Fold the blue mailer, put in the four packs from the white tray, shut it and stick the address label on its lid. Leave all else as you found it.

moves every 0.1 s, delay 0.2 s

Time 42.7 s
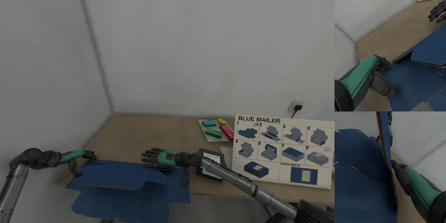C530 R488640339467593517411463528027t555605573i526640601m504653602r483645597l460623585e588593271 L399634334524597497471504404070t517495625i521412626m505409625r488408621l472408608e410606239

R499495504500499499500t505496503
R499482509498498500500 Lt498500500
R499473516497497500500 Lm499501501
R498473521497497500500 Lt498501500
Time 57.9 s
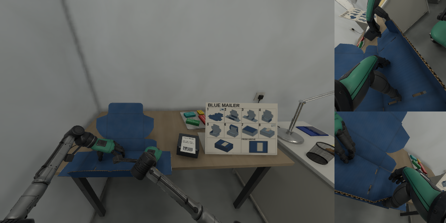C530 R475628342497599513510487599060t514507625i521583625m504582625r487581621l472583609e543604269 L423635349501599512401503489096t514511623i521397625m504396624r487395621l473399604e411592263

R461504500496493498500t501495500i500506500m500504501e484476523
R465508492496495500500t501482501r500504500e487481516
R473511485497497501500t500475502e491488509
R480511484497499500500t501483499e494493505
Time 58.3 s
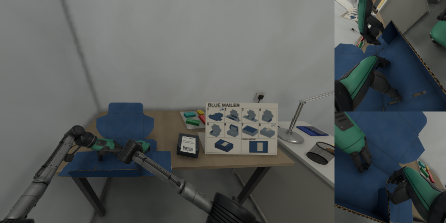C530 R461627343500600506499494600036t515525624i521574625m504578625r487582621l472585609e536595279 L424635349501599512401503489096t514511623i521397625m504396624r487395621l473399604e411592263

R489509489e497497502
R495505497499500500500
Rt501497500
R501502504t501498501
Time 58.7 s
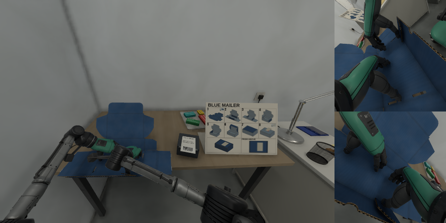C530 R454630338500600504498496600061t515506624i521582625m504582626r487583621l472585609e534592280 L424635349501599512401503489096t514511623i521397625m504396624r487395621l473399604e411592263

R516497515499500502500t501499501e520493512
R534493527499500503500t501500501e538489519
R549493530497498504500t500502500e550493515
R553497524494496505500i500499500m500499500r500499500l500498500e552500505
